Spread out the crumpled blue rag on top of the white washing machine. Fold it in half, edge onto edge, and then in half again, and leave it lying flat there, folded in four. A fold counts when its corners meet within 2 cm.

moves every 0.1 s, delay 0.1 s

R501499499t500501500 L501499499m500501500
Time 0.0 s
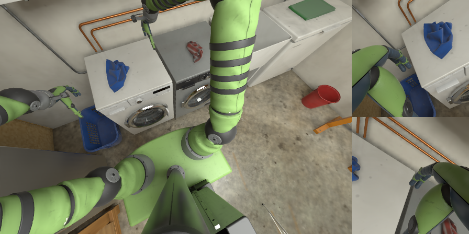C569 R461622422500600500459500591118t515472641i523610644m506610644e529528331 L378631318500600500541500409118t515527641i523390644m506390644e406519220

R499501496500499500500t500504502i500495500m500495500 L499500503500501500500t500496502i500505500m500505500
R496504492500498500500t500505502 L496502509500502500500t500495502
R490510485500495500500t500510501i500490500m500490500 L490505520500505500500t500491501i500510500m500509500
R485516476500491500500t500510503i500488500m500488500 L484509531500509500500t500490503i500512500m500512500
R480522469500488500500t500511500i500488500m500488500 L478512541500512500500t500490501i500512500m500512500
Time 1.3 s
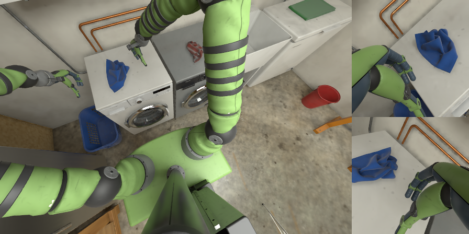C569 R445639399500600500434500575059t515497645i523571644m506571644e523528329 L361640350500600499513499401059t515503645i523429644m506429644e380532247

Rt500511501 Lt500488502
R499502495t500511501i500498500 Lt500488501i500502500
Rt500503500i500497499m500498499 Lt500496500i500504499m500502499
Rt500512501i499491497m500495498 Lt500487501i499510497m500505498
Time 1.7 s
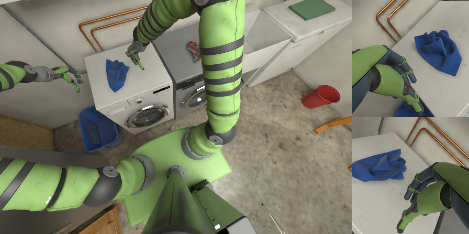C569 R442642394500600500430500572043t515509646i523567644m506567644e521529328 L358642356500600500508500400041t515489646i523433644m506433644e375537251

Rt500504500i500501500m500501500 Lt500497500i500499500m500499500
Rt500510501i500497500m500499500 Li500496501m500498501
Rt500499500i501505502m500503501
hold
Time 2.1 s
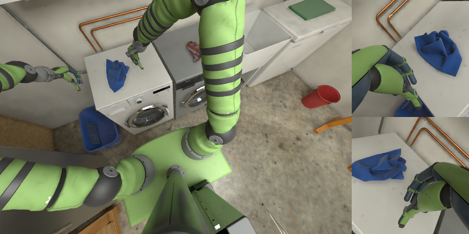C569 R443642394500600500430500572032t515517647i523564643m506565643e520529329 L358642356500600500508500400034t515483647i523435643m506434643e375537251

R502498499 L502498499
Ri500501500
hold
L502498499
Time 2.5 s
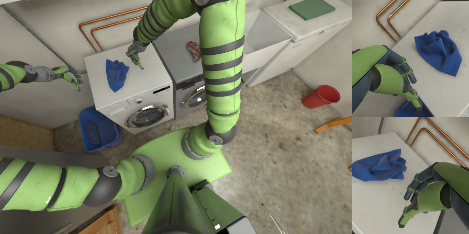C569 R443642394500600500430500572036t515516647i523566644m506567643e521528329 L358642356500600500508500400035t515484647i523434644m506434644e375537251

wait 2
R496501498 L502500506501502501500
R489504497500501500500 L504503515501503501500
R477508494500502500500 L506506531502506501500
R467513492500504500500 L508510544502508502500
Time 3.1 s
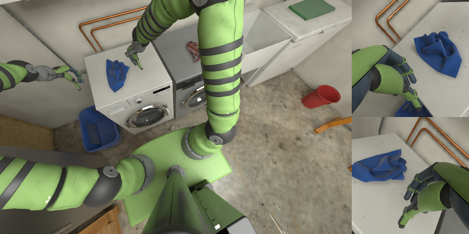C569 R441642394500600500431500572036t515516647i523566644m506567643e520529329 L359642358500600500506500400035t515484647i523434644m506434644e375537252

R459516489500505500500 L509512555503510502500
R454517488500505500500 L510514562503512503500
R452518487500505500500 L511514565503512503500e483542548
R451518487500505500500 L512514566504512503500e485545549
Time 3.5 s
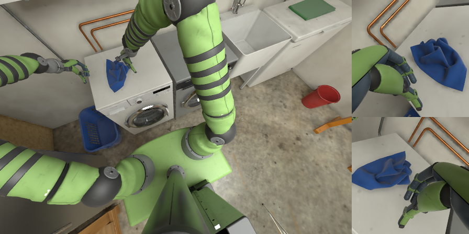C569 R429647391500600500434501575036t515516647i523566644m506567643e507532326 L361646375498600503496503400035t515484647i523434644m506434644e371545263

R450518487500506500500 L512515566504512503500
R450518487500506500500 L512515566504512503500
R450518487500506500500 L512515566504512503500
R451519487500506500500 L512515567504512503500
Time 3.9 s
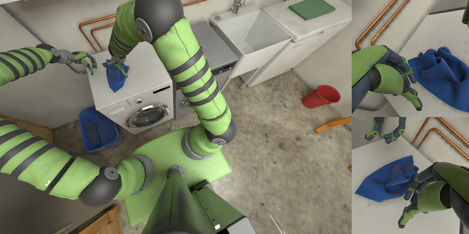C569 R413653387501600499439501579036t515516647i523566644m506567643e492538321 L365651395496600506483506402035t515484647i523434644m506434644e367558277

R451519487500505500500 L512515567504512503500
R451519487500505500500 L512515566504512503500
R452518487500505500500 L511514565504512502500
R455517488500505500500 L510513560504511502500
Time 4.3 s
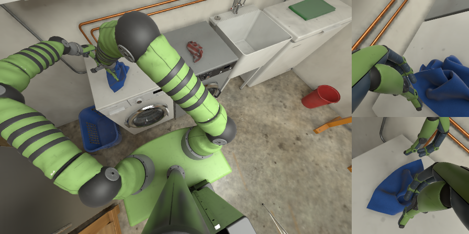C569 R398659384501600498444502582036t515516647i523566644m506567643e479547318 L368656416494599510470508405035t515484647i523434644m506434644e368575293

R463514490500505500500 L509511549503509502500
R473510492 L507509536502507502500
R484505495 L505505522
hold
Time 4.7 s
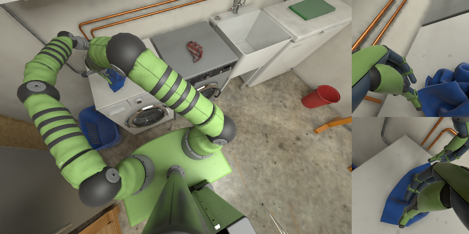C569 R387664381502600498447502585036t515516647i523566644m506567643e470557315 L370660431494599514461510409035t515484647i523434644m506434644e376592308

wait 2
R501499499
hold
R502500499 L502500499i500501500m500501500
R502506499 L501505500
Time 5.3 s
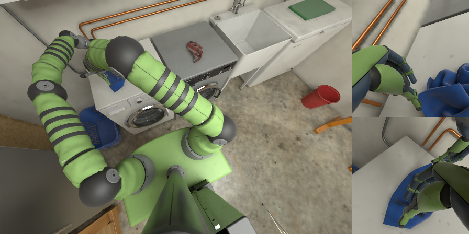C569 R385664380501600498448502585036t515516647i523566644m506567643e468558314 L370660434494599514460510409035t515484647i523434644m506434644e379596311

R501514499 L501512501
R501525499 L500521502
R501533499 L500528503
R501534499 L500529503
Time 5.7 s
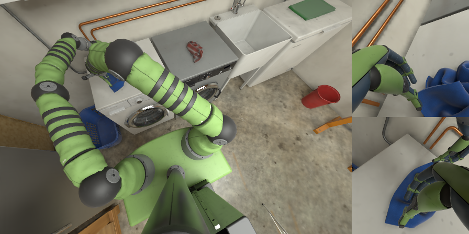C569 R385669380501600498448502585036t515516647i523566644m506567643e467560314 L370664434494599514460510409034t515484647i523435643m506435644e379598312

R501530499 L499525503
R501522499 L500519502
R502515500 L501513501
R502509499
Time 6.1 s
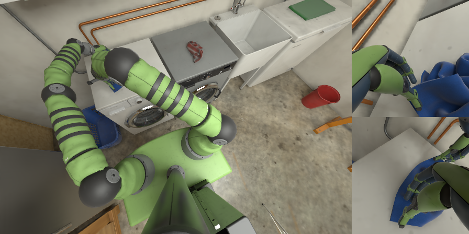C569 R385678380501600498448502585036t515516647i523566644m506567643e463566314 L370672435494599514460510409034t515484647i523435643m506435644e381604314

hold
hold
hold
R501499500 Lt500497500i500502500m500503500
Lt500495500i500504500m500505500
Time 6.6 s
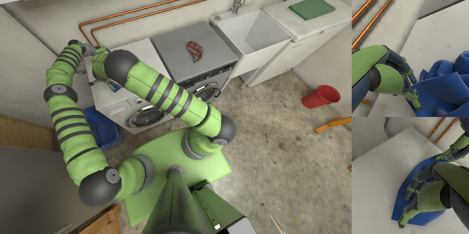C569 R385680380501600498448502585036t515516647i523566644m506567643e462567314 L370674435494599514460510409034t515483647i523435643m506435644e381606314

Lt500495500i500504500m500505500
Lt499495500i500504500m500505500
Lt499495500i500504500m500505500
Lt500495500i500504500m500505500
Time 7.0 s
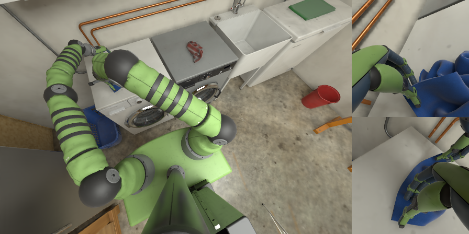C569 R385680380501600498448502585036t515516647i523566644m506567643e462567314 L370674435494599514460510409022t515477647i523440644m506441644e381606314

Lt500495500i500504500m500505500
Lt500496500i500504500m500505500
Lt500496499i500504500m500505500
Lt500496499i500504500m500505500
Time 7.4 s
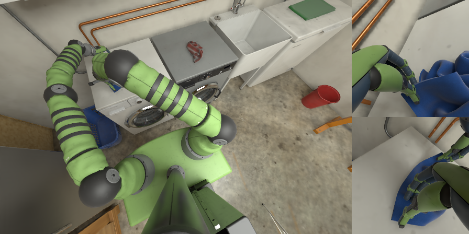C569 R385680380501600498448502585036t515516647i523566644m506567643e462567314 L370674435494599514460510409010t515472647i523445644m506448644e381606314

Lt500496499i500504500m500505500
Lt500495499i500504500m500505500
Lt500495499i500505500m500506499
Lt499500500i500505500m500507499
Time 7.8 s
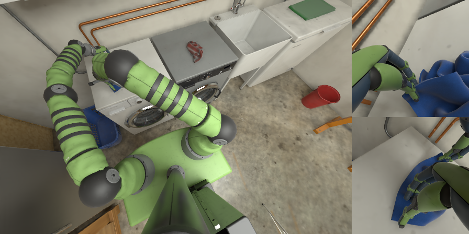C569 R385680380501600498448502585036t515516647i523566644m506567643e462567314 L370674435494599514460510409002t515467646i523449644m506452645e381606314

Li500506499m500502498
Li500507499m500501498
Lt500499500i499507499
Li499504499m500502499
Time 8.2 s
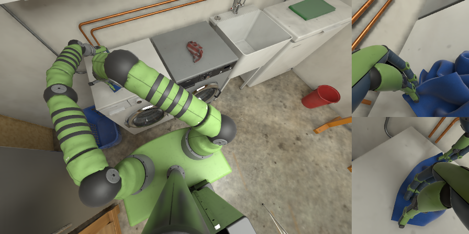C569 R385680380501600498448502585036t515516647i523566644m506567643e462567314 L370674435494599514460510409002t515470646i524453645m506453644e381606314

Lt500493500i498505497m500503499
Lt501486499i497508495m500505498
Lt501483499i497510495m500506497
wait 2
R501503499 Lt501484499
R501507499
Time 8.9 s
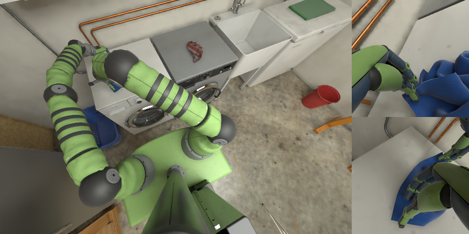C569 R385680380501600498448502585036t515516647i523566644m506567643e462567314 L370674435494599514460510409000t515469646i524453645m507453644e381606314

R501511499
R502513500
R502512500
R502509500
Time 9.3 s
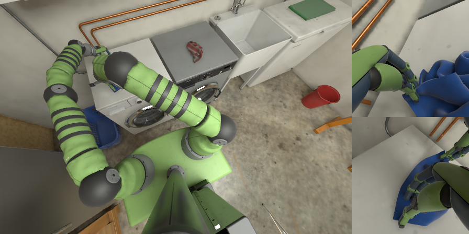C569 R385683380501600498448502585036t515516647i523566644m506567643e461569314 L370674435494599514460510409000t515469646i524453645m507453644e381606314

hold
hold
hold
Rt500504500i500495500m500495500
hold
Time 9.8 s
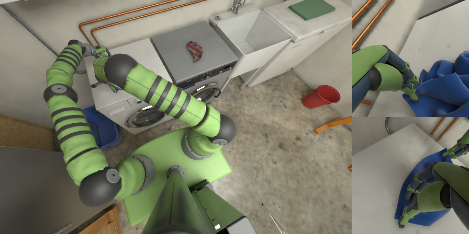C569 R385685380501600498448502585036t515516647i523566644m506567643e460571314 L370674435494599514460510409000t515469646i524453645m507453644e381606314

Rt500505500i500495500m500495500
Rt500505500i500495500m500495500
Rt500505500i500495500m500495500
Rt500505500i500495500m500495500
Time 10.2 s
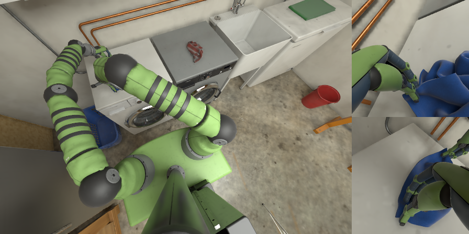C569 R385685380501600498448502585025t515521647i523560644m506560643e460571314 L370674435494599514460510409000t515469646i524453645m507453644e381606314

Rt500505500i500495500m500495500
Rt500505500i500495500m500495500
Rt500505500i500495500m500495500
Rt500504500i500495500m500495500
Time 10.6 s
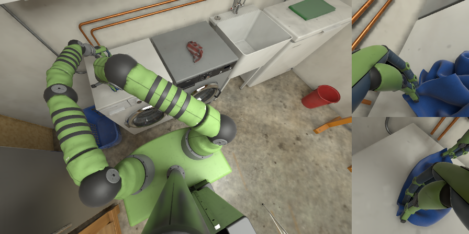C569 R385685380501600498448502585013t515526647i523553644m506554643e460571314 L370674435494599514460510409000t515469646i524453645m507453644e381606314

Rt500504499i500494500m500495500
Rt500504499i500494499m500495500
Rt500505500i499494500m500495500
Rt499500500i499498500m500494500
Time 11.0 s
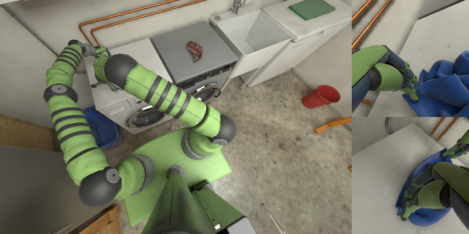C569 R385685380501600498448502585004t515529646i524548644m506548644e460571314 L370674435494599514460510409000t515469646i524453645m507453644e381606314

Ri499499499m500494499
Rt500503500i499496498m500498499
Rt501510500i498492497m500498498
Rt501516499i498490496m500496497
Rt501518499i497490495
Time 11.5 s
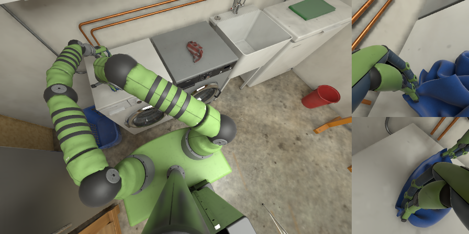C569 R385685380501600498448502585003t515527646i523546644m506545644e460571314 L370674435494599514460510409000t515469646i524453645m507453644e381606314

Rt501517499m499495497
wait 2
R505494498500502500500 L502492496
R510485495500503500500 L503483493
R517469491500506500500 L504467487499501500500
R524454486500508500500e517460484 L506453481498501499500
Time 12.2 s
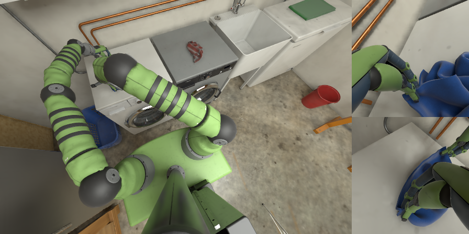C569 R387683379501600498449502586002t514528646i523546644m506546644e461569313 L370671434494599514460510409000t515469646i524453645m507453644e380604313

R531443484499510499500e523452480 L507443476
R536438483499511499500e528449477 L507438471497501499500
R541438485499513498500e530450475 L507438466497502499500
R544438486499514499500e533452474 L507440461497502498500
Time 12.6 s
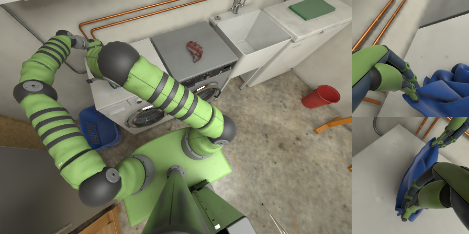C569 R395667375501600497458503591002t514528646i523546644m506546644e467556307 L371655428495599512459509409000t515469646i524453645m507453644e375591307

R548440488500515498500e535455476 L506442455496502498500
R551441490500515498500e538457476 L505445452496502498500
R553442490499515498500e539460478 L506445450496502498500
R553443491499516498500e541463478 L505447448496502498500
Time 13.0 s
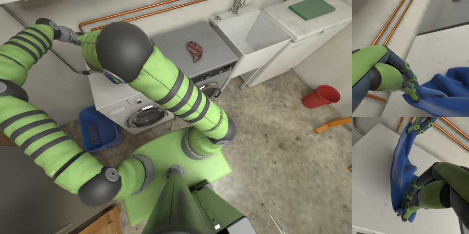C569 R409649372502600497473503596002t513528646i522546644m506546644e477541298 L373638415496600509457507410000t515469646i524453645m507453644e371574296

R553444491499516498500 L506448447496502498500
R552446492499516498500 L508450447496502498500e494463456
R550452493499517498500 L511457444496502498500e496464454
R547459495499517498500 L516466441495503498500e498465451
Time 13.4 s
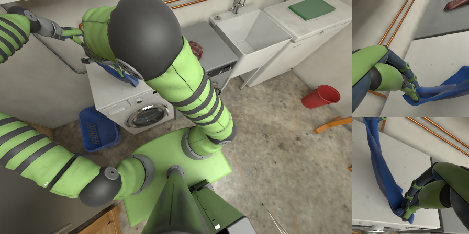C569 R425632369503600496489504599002t513528646i522545644m506546644e490530291 L374622399498600505455504411000t515469646i524453645m507454644e368561282

R543467496500518498500 L522476436495503498500e501465448
R540473498500518498500i498490496 L527484433495503498500e504465446
R538476499500519498500 L530489431495502498500e508465445
R538479499499519498500 L532492430495502498500
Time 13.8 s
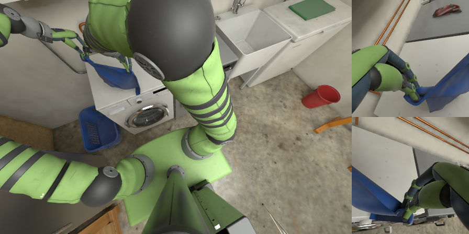C569 R437622368503600495508505600002t513528646i523545644m506546644e499524286 L380615380500600501453501412000t515469646i524453645m507454644e368550266

R537479499499519498500 L532492430495502498500
R537480499499519498500 L532492430495502498500
R536480499500518498500 L531493432495503498500
R535481499500517498500 L529493436495503498500
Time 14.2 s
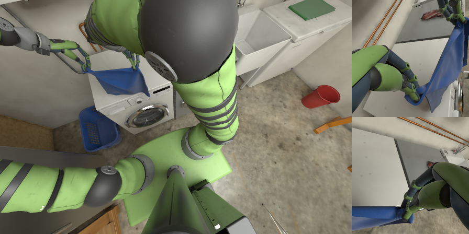C569 R448616368503600493528506596002t513528646i523545644m506547644e503522284 L389612358502600497451498413000t515469646i524453645m507454644e372538249

R529484499500514498500 L524495447
R523488499499511499500 L518496460497501499500
R514493499499507499500 L511498476
R508496500
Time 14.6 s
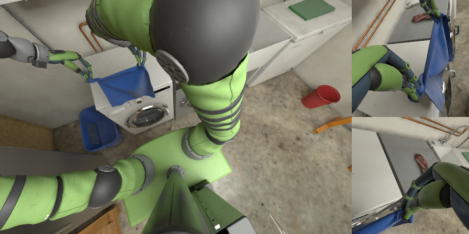C569 R456611368504600492542505591002t512528646i523544644m506547645e507520282 L396611342503600493449496414000t515469646i524453645m507453644e382530235

hold
L500499498
hold
hold
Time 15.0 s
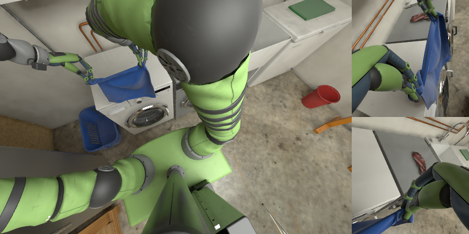C569 R457611367504600492544506590003t512528646i523544644m506547645e507520282 L397611340504600492449495414000t515468646i524453645m507453644e385528233

hold
hold
hold
hold
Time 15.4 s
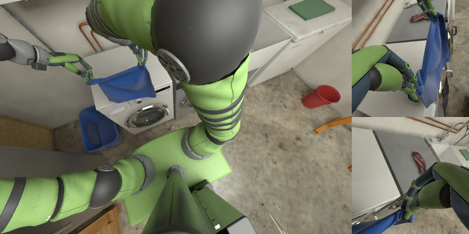C569 R457611367504600492544506590003t512528646i523544644m506547645e507520282 L397611340504600492449495414000t515468646i524453645m507453644e385528233

hold
hold
hold
hold
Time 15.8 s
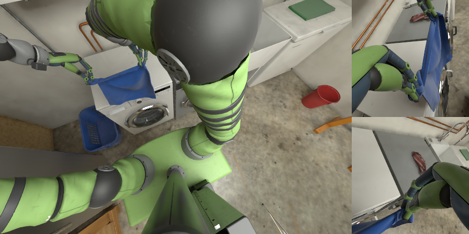C569 R457611367504600492544506590003t512528646i523544644m506547645e507520282 L397611340504600492449495414000t515468646i524453645m507453644e385528233

hold
hold
hold
hold
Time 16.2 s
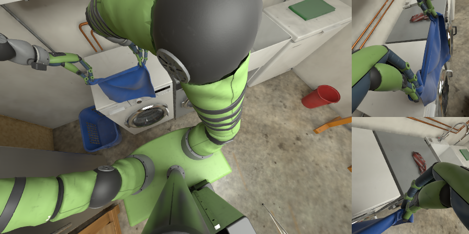C569 R457611367504600492544506590003t512528646i523544644m506547645e507520282 L397611340504600492449495414000t515468646i524453645m507453644e385528233

hold
hold
hold
hold
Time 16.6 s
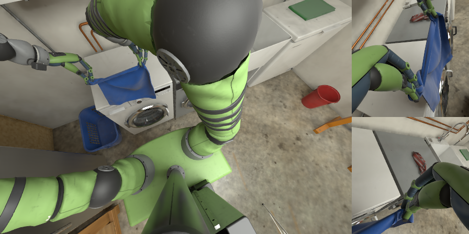C569 R457611367504600492544506590003t512528646i523544644m506547645e507520282 L397611340504600492449495414000t515468646i524453645m507453644e385528233

hold
hold
hold
hold
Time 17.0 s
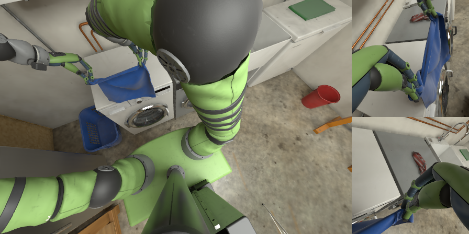C569 R457611367504600492544506590003t512528646i523544644m506547645e507520282 L397611340504600492449495414000t515468646i524453645m507453644e385528233

hold
hold
hold
hold
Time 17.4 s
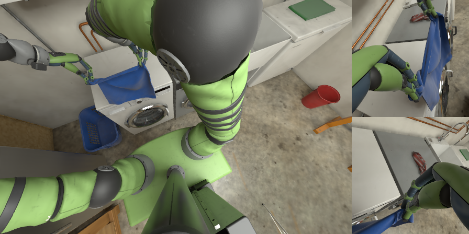C569 R457611367504600492544506590003t512528646i523544644m506547645e507520282 L397611340504600492449495414000t515468646i524453645m507453644e385528233

hold
hold
hold
hold
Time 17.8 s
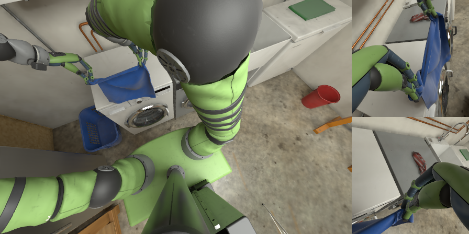C569 R457611367504600492544506590003t512528646i523544644m506547645e507520282 L397611340504600492449495414000t515468646i524453645m507453644e385528233

hold
hold
hold
hold
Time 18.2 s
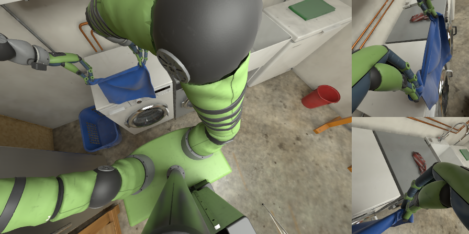C569 R457611367504600492544506590003t512528646i523544644m506547645e507520282 L397611340504600492449495414000t515468646i524453645m507453644e385528233

hold
hold
hold
hold
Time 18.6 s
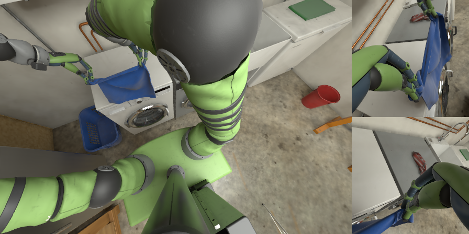C569 R457611367504600492544506590003t512528646i523544644m506547645e507520282 L397611340504600492449495414000t515468646i524453645m507453644e385528233

hold
R503499500 L500498501
R506498500501497500500 L502497508500499501500
R511496500501494501500 L505495517501497501500
R519493499502488502500 L510493533502493503500
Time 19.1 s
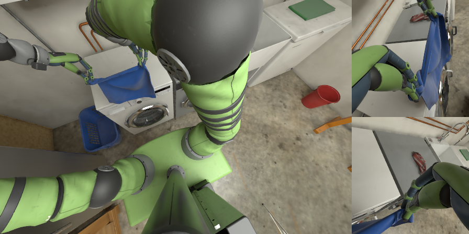C569 R457611367504600492543506590003t512528646i523544644m506547645e507520282 L398611340504600492449495414000t515468646i524453645m507453644e384528234

R527491500503484504500 L515490547503489504500
R532490501504480504500 L520489560504487504500
R534490503504479504500 L524489568504485504500
R531493507504480503500 L528491571503485503500
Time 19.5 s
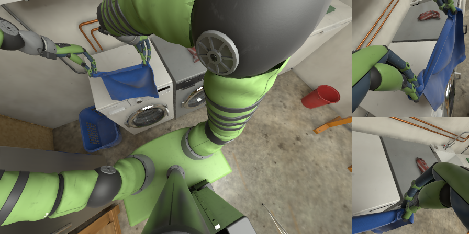C569 R464608368502600495530504595003t513528646i523544644m506547645e519516282 L401609352502600494457495410000t515468646i524453645m507453644e383530242

R529495511505483503500 L531493572502485503500
R527497515505485502500 L534495572502486502500e511514566
R526498517505486502500 L535497572502486502500
R525498518505486501500 L535498571502486501500
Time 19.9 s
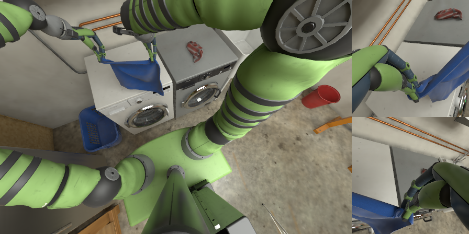C569 R472607371499600500511500599002t513528646i523545644m506547645e536513284 L409607373500600495472496404000t514468646i524453645m507453644e384533259

R525498519505486501500 L535498571501486501500
R525498519506486501500 L536498571501486501500
R524498519506486502500 L536498571502485501500
R522499519506487502500e540505517 L537498570503485501500
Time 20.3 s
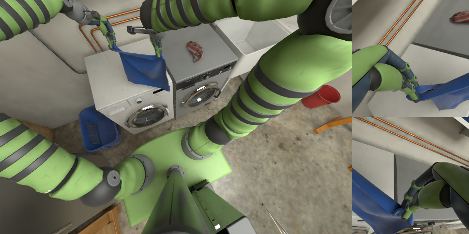C569 R479606377497600505496495600002t514528646i523545644m506546644e548513289 L419606394500600496486496401000t514468646i524453645m507453644e390538280

R520500520507488502500e526504509 L538499568506484502500
R516500520508489502500e506500496 L540499566508484502500
R514500521510490502500 L542500564511483503500
R511500521510491502500 L543500563513483504500
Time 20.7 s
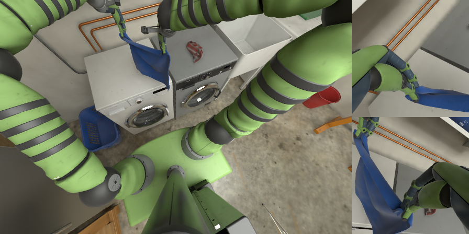C569 R485606384494599511483488598002t514529646i523545644m506546644e558515292 L430606415500600499502499400000t514468646i524454645m507453644e404545297

R511500521511491502500 L543501562514483504500
R509501519510492502500 L541501557513484504500
R509500518509493502500t502516499 L537501551512486504500
R506500514507494502500e426501472 L532500543511488503500
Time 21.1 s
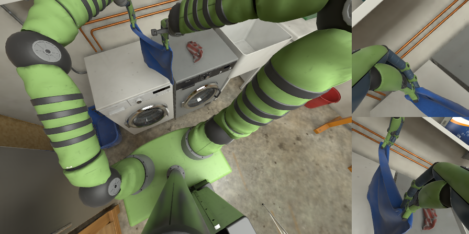C569 R488606391491597521474477594002t514529646i523545645m506546644e551513287 L442606434496599510520511403000t514468646i524454645m507453644e422553311

R505500511505495501500 L526500535509490503500
R503500507504497501500e427508479 L519500526507492502500
Ri497489495e450507488
R501499501
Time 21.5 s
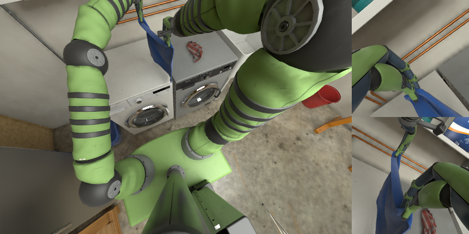C569 R490607396488595527470470591002t514529646i523546645m506546644e531514279 L451607447492598518530520407000t513468646i524454645m507453644e437565319

L502498501
hold
hold
hold
